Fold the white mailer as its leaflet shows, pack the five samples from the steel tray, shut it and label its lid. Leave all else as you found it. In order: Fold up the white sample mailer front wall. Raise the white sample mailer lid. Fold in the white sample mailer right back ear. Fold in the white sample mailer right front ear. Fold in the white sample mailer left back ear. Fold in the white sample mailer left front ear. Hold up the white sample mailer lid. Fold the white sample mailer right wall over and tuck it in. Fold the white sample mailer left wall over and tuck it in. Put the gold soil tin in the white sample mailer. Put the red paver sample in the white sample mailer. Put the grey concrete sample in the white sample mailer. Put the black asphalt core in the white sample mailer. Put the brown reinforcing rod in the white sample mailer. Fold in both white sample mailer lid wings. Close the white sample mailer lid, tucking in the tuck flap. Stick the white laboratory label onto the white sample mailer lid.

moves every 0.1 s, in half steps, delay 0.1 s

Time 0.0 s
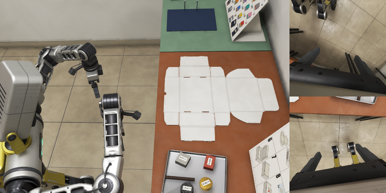C547 R456764436500600500520500402110e455737370 L425767510500600500480500598110e368743543

hold
R500496500 L500496500
R500482500e500482500 L500482500e500482500
R500466500e500466500 L500466500e500464500
R500454500e500456500 L500454500e501456499
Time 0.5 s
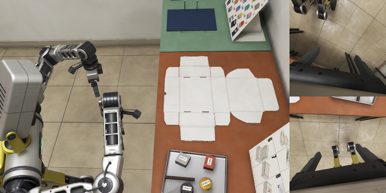C547 R456760436500600500520500402110e455733370 L425763510500600500481500598110e369739543

R500450500e499454501 L500450500e504458499
R500456500e499460501 L500458500e503462500
R500464500e500466500 L500464500e500466500
R500468500e500466500 L500466500e500466500
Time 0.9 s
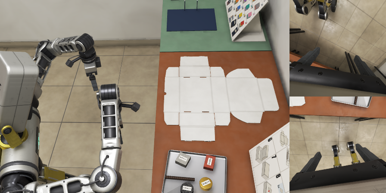C547 R456751436500600500520500402110e454724370 L425753510500600500481500598110e369731543

R500470500e500468500 L500470500e500468500
R500470500e500468500 L500470500e500470500
R500470500e500470500 L500470500e500470500
R500472500e501472499 L500472500e499470501
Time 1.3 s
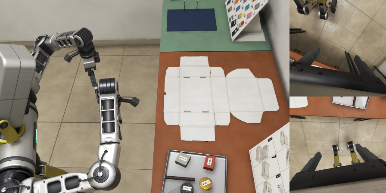C547 R456744436500600500520500402110e454717370 L425746510500600500481500598110e369724542

R500484500e501478499 L500484500e494472503
hold
hold
hold
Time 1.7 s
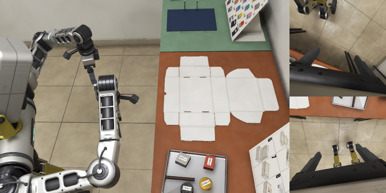C547 R456742436500600500520500402110e455714370 L425744510500600500480500598110e368721543

hold
R501504493 L500504480500514500500
R503510486e502498479 L499510462500530500500
R506514480e502494473 L500512455500534500500
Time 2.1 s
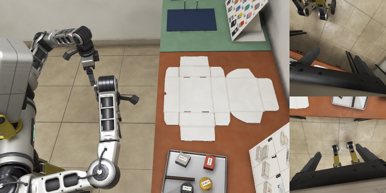C547 R456743435500600500520500402110e455714368 L425745506500600500491500600110e370721542

R504512479e502494473 L500510455500534500500
R504512482e502494473 L500510455500534500500
R504514482e502494476 L500510455500534500500
R504514482e500496475 L497512455500534500500
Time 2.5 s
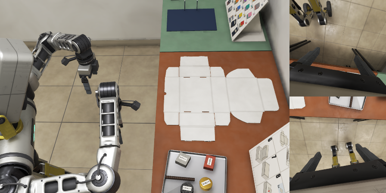C547 R457746431500600500520500402110e455713362 L425748497500600500517500599110e376721541

R503514480e499496476 L497512455500536500500e527498493
R504512482e499494476 L499512456499536501500e527492493
R504512482e500492477 L499510456500534500500e528492492
R504512482e499494476 L499510453500534500500e533496490
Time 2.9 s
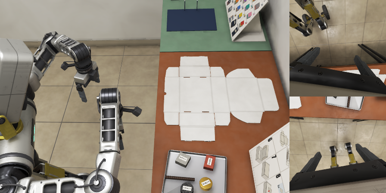C547 R458749426500600500520500402110e455712357 L424751485500600501545499589110e382720540

R504514482e497496477 L499512453500534500500
R504512482 L500512455499534501500e534496489
R503512480 L499512456497534500500e530490487
R503514480 L499512456499534499500e531490483
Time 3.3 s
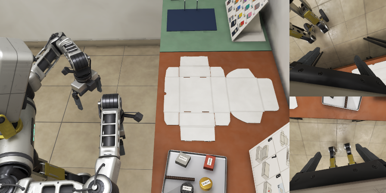C547 R459752423500600500520500402110e455711352 L424753477500600500564500577110e390719537

R504516482 L499512456500534500500
R504512482 L500510455500534500500
R504510482 L500510455500534500500
R504514482 L499512456500534500500
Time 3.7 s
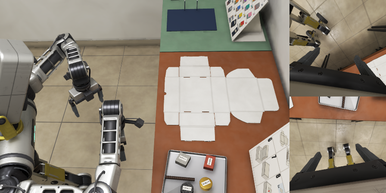C547 R460755418500600500520500402110e454714348 L424755467500600500582500557110e399719532

R504514482 L499512456500534500500
R504514482 L499510456500534500500
R504514482 L499510453500534500500
R506514480 L499512453500534500500
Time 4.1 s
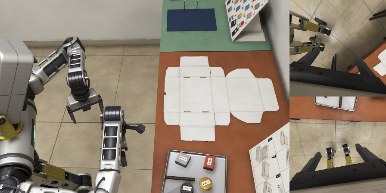C547 R461758414500600500520500402110e454716344 L423758457500600501594500534110e408719525

R504512482 L499512459497532500500
R503508489 L500506475497520500500
L500502492500506500500
hold
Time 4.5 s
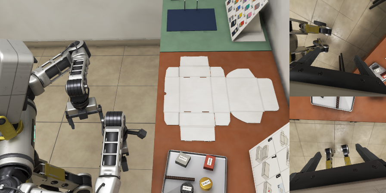C547 R461760412500600500520500402110e453717341 L423759451500600500598500519110e413720521

hold
hold
B500500506
B500500517
B500500530
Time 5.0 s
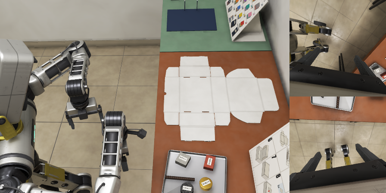C547 R461760413500600500521500402110e455717343 L423759452500600500598500521110e410720522

R500500503 B500500542
L499500501 B500500552
B500500561
B500500568
